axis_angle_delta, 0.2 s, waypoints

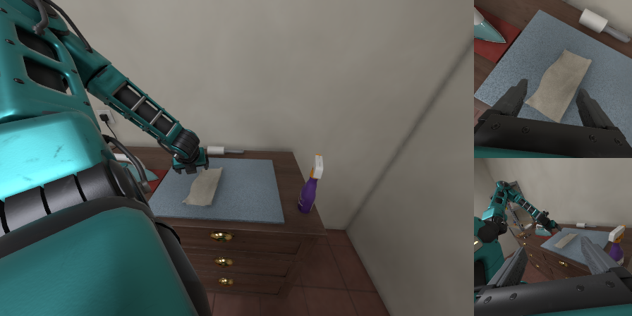R 346 -53 386, -5 99 -10, 99 4 -14, 94. L 283 530 168, 26 53 -81, 90 -43 0, 86. Camera 98 66 533, 54 62 -56, 75 -66 0

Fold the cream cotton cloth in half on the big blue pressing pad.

right position: 0.0 0.0 0.0
left position: 0.2 0.3 0.5; rotation: 0.01 -0.16 -0.99 0.4; gripper: 9.4
